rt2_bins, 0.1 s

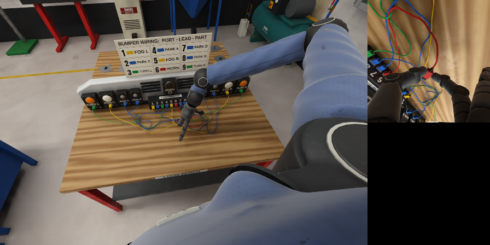R 651 -352 956, 26 12 -96, -70 70 -11, 64, tips 0 -15 175, 15 125 157, -15 17 178. Base. Head -30 53. Camera 121 -47 1752, 52 -30 -80, -51 -86 0

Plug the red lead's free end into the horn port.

0 137 125 134 129 128 114 174 128 128 128 128 128 128 128 128 128 128 128 128 128 128
